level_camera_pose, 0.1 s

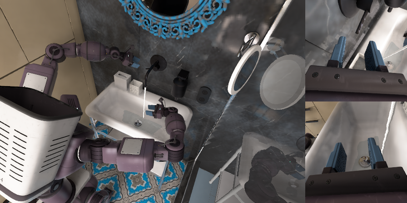R 42 928 798, -94 19 27, 28 0 96, 45. L -57 707 1043, 87 48 13, 2 24 -97, 40. Camera 1866, 5 72 69, 100 -7 0
R510732449406519527528500596045 L486677511587548513502524403040

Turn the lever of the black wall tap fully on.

R510732450 L482676508588544515505523403040
